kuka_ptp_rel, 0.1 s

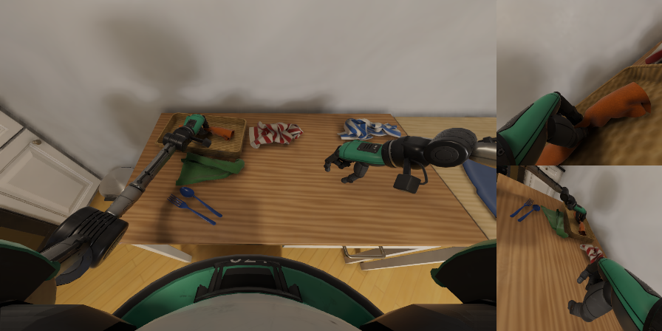R joints 24 101 -43 133 90 -29 -11, 352 -256 973, 3 2 -100, 71 71 3, 22, tips 15 21 124, 15 73 126, 6 43 74, -10 40 66, -21 39 59. L joints 30 22 -28 66 20 -14 12, 676 194 852, 53 -11 -84, -82 18 -54, 1, tips 17 -35 125, 20 -53 126, 4 -51 126, -12 -47 121, -28 -49 110. Torso joints 330. Base. Head 0 52. Camera 95 0 1376, 58 0 -82, 0 -100 0

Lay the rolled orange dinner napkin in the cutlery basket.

R: GRIP(22.8)
L: PTP_REL {A1 -0.23, A2 0.01, A3 0.12, A4 0.17, A5 -0.11, A6 0.02, A7 0.01}
L: GRIP(0.0)
